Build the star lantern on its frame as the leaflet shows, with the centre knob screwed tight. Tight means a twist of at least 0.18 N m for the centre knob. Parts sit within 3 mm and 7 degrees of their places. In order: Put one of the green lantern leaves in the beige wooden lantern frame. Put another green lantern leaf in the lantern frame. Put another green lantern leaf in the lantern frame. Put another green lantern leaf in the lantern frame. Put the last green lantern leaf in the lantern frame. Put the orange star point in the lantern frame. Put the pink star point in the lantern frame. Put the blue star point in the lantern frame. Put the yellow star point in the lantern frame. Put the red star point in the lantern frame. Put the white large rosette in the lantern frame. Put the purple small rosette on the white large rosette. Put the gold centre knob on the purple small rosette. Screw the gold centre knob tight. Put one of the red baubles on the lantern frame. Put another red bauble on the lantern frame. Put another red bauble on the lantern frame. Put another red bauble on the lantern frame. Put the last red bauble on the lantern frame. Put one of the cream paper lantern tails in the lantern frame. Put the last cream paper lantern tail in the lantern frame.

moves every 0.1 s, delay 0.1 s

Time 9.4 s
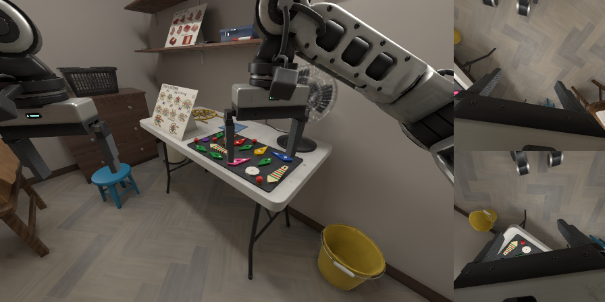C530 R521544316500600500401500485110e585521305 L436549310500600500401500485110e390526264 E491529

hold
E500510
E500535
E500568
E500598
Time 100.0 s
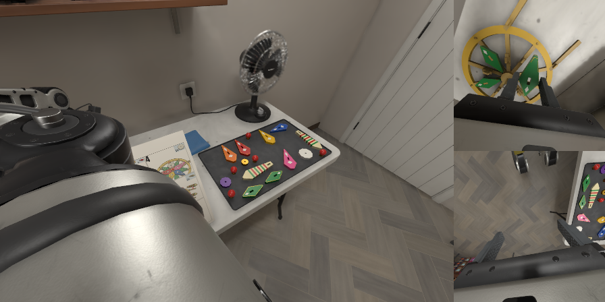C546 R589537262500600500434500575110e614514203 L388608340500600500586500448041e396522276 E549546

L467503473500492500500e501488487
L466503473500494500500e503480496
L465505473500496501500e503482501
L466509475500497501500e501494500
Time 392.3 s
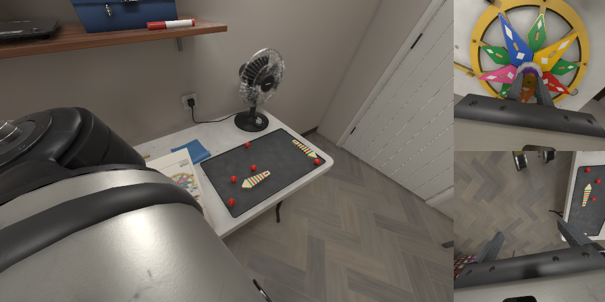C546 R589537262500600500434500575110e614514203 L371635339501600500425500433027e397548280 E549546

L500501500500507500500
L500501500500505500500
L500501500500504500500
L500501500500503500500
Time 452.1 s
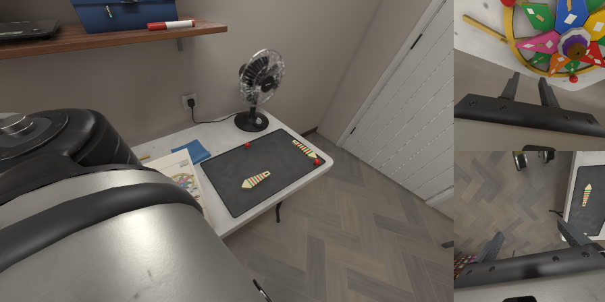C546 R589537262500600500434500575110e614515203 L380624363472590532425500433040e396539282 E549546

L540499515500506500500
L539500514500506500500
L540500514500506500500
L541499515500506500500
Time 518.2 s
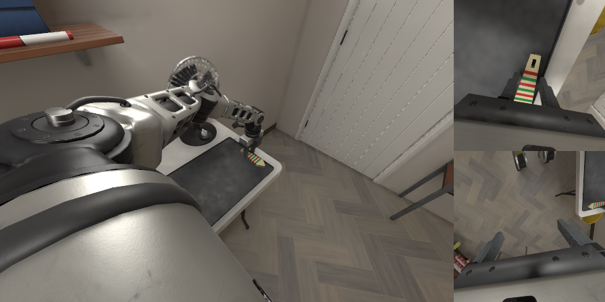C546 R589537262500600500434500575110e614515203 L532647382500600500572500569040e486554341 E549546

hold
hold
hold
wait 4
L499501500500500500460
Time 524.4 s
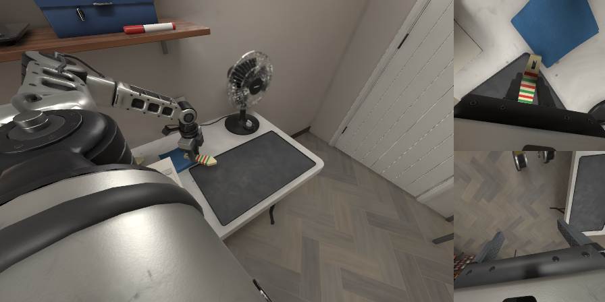C546 R589538262500600500434500575110e614515202 L463630362501600500517500599030e418534326 E549546

L455498492500485500500e473500470
L456498491500484500500e475501469
L458500490500484500500e479499471
L459502486500483501500e482497472
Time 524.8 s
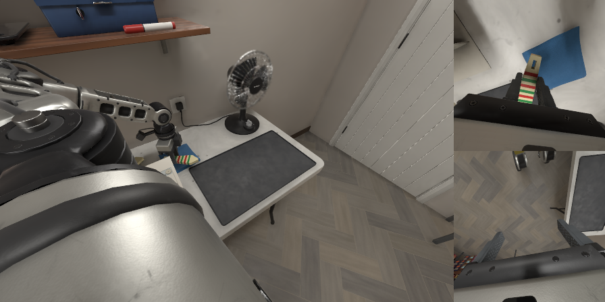C546 R589538262500600500434500575110e614515203 L444629357501600500493500600030e407534312 E549546

L460503483500483501500e484497472
L463502481500483500500e485497471
L465502480500483500500e487496471
L466503478500484500500e488496470
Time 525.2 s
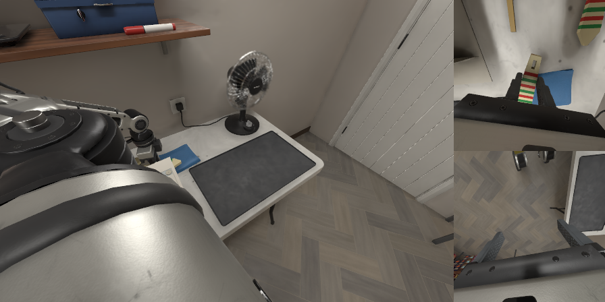C546 R589538262500600500434500575110e614515202 L430631350500600501470500595030e400533300 E549546

L466504475500485500500e489495470
L465505472500487500500e491495469
L466507471500490500500e493496470
L469511470500494500500e495498474
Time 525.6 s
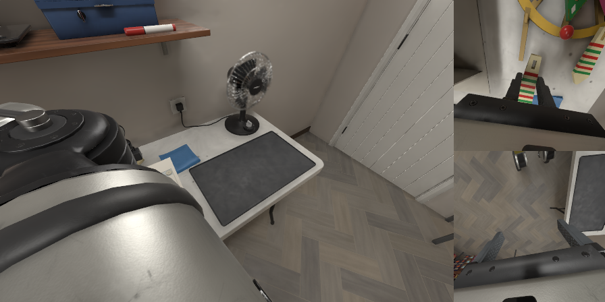C546 R589538262500600500434500575110e614515202 L413633337501600501451500587030e396530286 E549546

L473515470e496501477
L481516475e498502485
L490514483e500499498
L496508491
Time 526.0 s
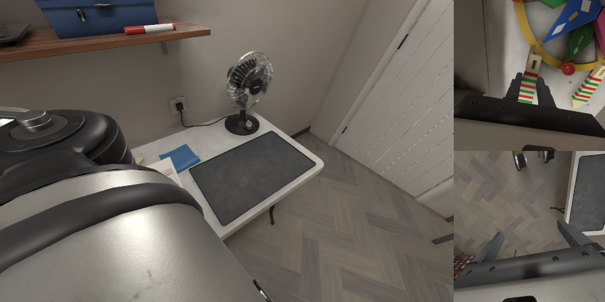C546 R589537262500600500434500575110e614515203 L406639328501600501450499587030e396530280 E549546

hold
hold
hold
hold
hold
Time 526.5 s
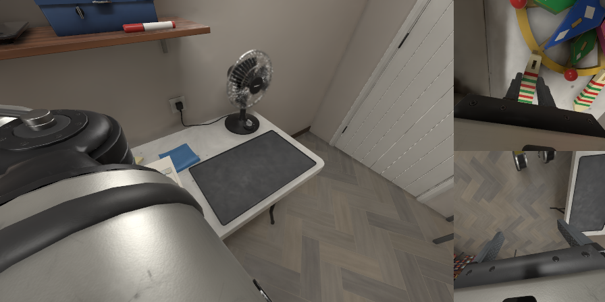C546 R589537262500600500434500575110e614515203 L406639327500600501450500587030e396529280 E549546

hold
L500500501
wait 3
L500502500500499500500
L500504500
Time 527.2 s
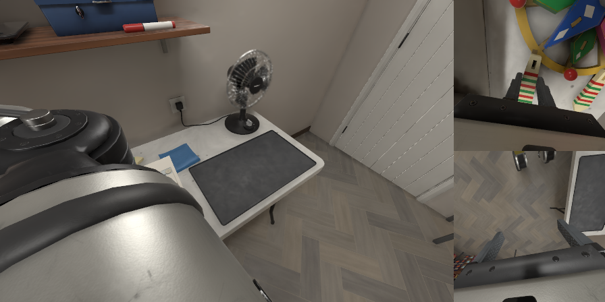C546 R589537262500600500434500575110e614515203 L406639327501600501450500586030e396530280 E549546

L500505500
L500504499500499500500
L500503499
hold
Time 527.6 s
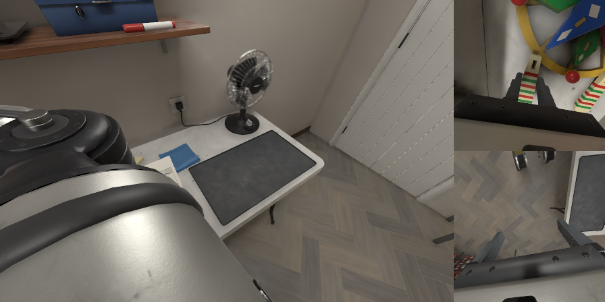C546 R589537262500600500434500575110e614515203 L406641327501600501449500586030e396531281 E549546

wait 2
L499500500
L498502500500501500500
L498504500
L500504501
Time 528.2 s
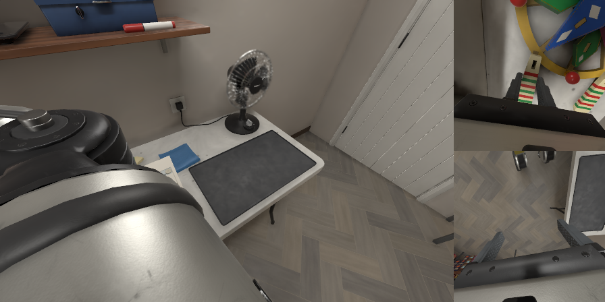C546 R589537262500600500434500575110e614515203 L406642327501600501450500586030e396531281 E549546

L500504500
L500504500
L500504500
L500504500
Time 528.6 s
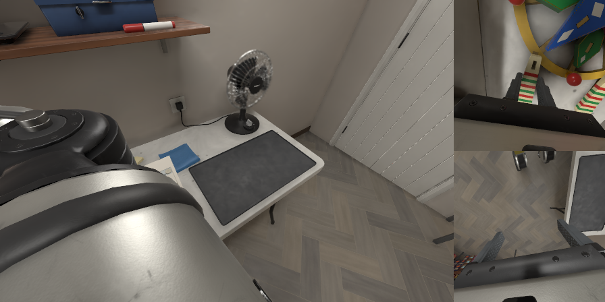C546 R589537262500600500434500575110e614515203 L406643327501600501450500586030e396532282 E549546

L500504499
L500500500
hold
hold
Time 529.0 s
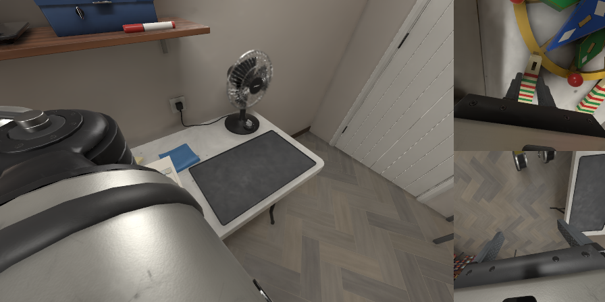C546 R589537262500600500434500575110e614515203 L406644327501600501450500586030e396532282 E549546

hold
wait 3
L500501500
hold
L499502500
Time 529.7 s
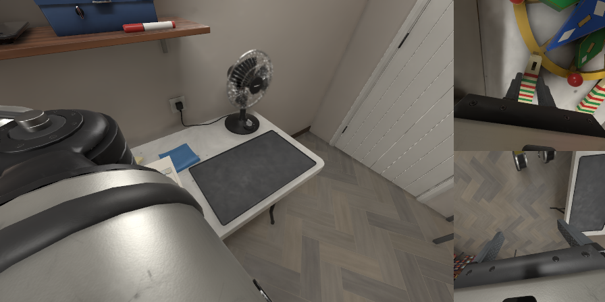C546 R589537262500600500434500575110e614515203 L406644327501600501450500586030e396533282 E549546

hold
L499502500
hold
L500503500
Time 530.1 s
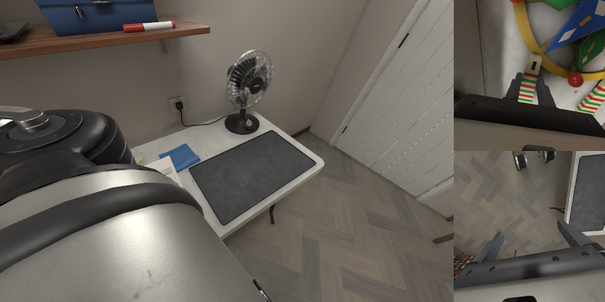C546 R589537262500600500434500575110e614515203 L406644327501600501450500586030e396533282 E549546

L500503501
L500503501
hold
hold
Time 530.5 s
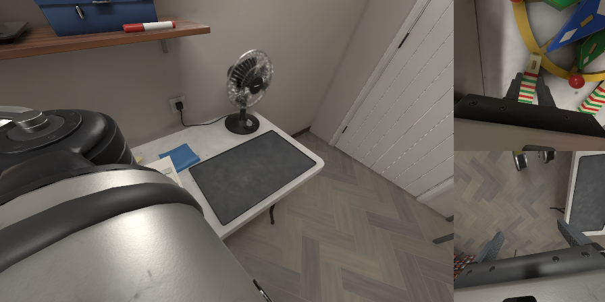C546 R589537262500600500434500575110e614515203 L406645327501600501450500586030e396533283 E549546

hold
L499502500
L499503500
hold
L499504500
hold
L500501500
hold
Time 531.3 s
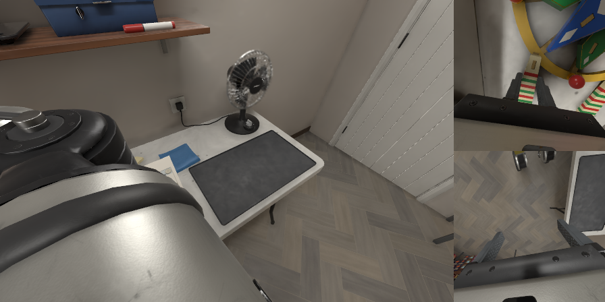C546 R589537262500600500434500575110e614515203 L406645327501600501450500586030e396533283 E549546

hold
hold
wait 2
L499501500500500500516
hold
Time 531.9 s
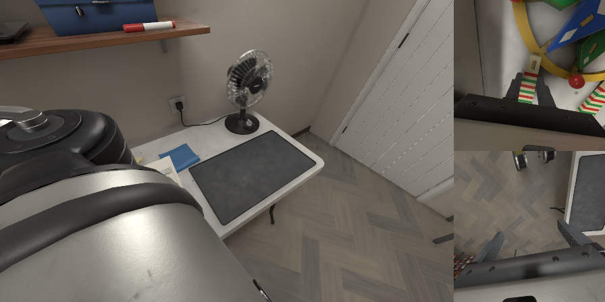C546 R589537262500600500434500575110e614515203 L406645327501600501450500586046e396533283 E549546

hold
hold
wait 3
L500496499
L500491499
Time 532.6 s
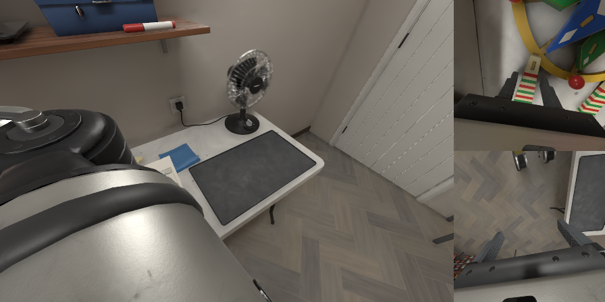C546 R589537262500600500434500575110e614515203 L405644327501600501450499586046e396533283 E549546

L500486500
L501481501
L501478501
L500477500e502478500
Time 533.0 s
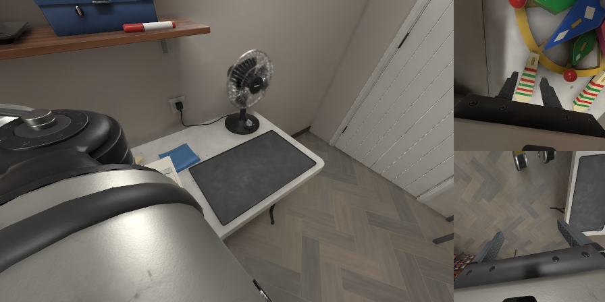C546 R589537262500600500434500575110e614515203 L406635327501600501450499586046e396527280 E549546

L500481499e502479502
L501486500e501488499
L501493501e500495497
L501498500
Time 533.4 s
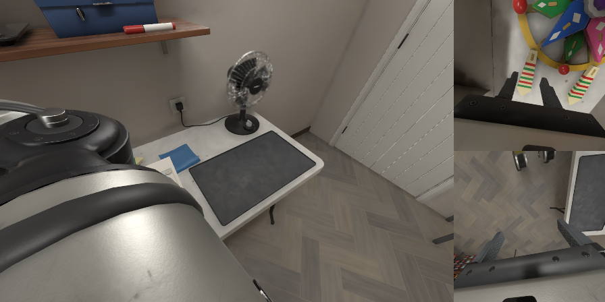C546 R589538262500600500434500575110e614515203 L406631327501600501450499586046e396522280 E549546

hold
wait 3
L499500500
hold
hold
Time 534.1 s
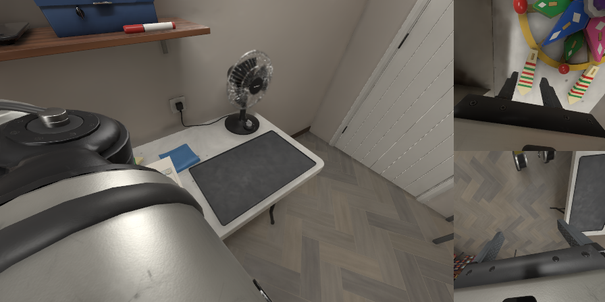C546 R589538262500600500434500575110e614515203 L406631327501600501450500586046e396522280 E549546

L501499502500496500540
L502497505501492500540e502494506
L503494508502489499540e503490509
L505492511502486498524e502492506
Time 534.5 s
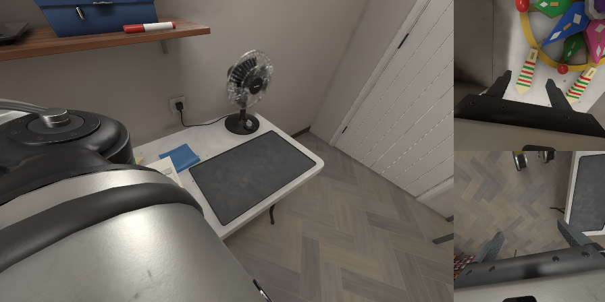C546 R589537262500600500434500575110e614515203 L406629329501600502443499582086e397519282 E549546

L505491513502484498500e501496503
L505493512502483499500e501499502
L505493512502483499500
L506492512502484499500
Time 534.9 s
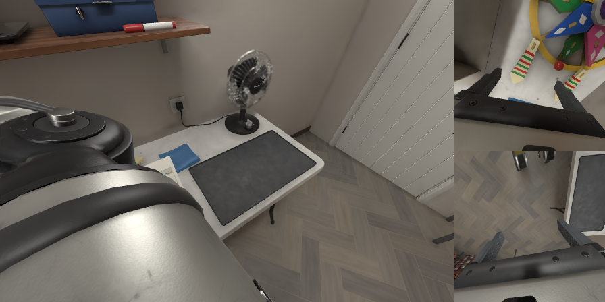C546 R589537262500600500434500575110e614515203 L409626334502600506425498566110e397517283 E549546

L507491511502484498500
L507491510502484498500
L507491509501484499500
L507491509501484499500
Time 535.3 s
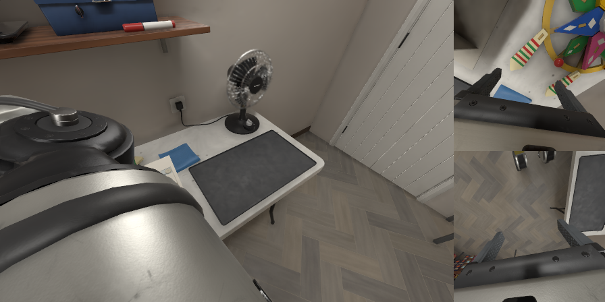C546 R589537262500600500434500575110e614515203 L412621339502600509409498542110e398516284 E549546

L507492509501483498500
L507493508501483498500
L508494508501484498500e500501502
L509494507500484499500e500501503
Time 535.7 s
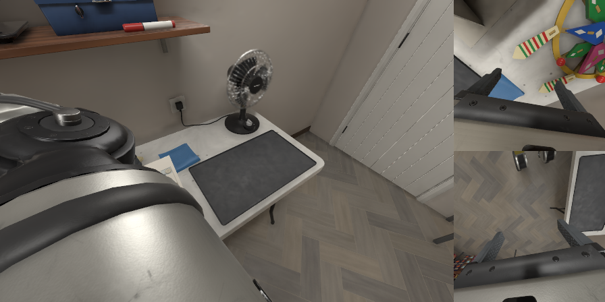C546 R589537262500600500434500575110e614515203 L415618342502599511402500521110e398515285 E549546

L509494507501484499500
L509493506501484499500
L509493507501484500500
L509493507501484500500
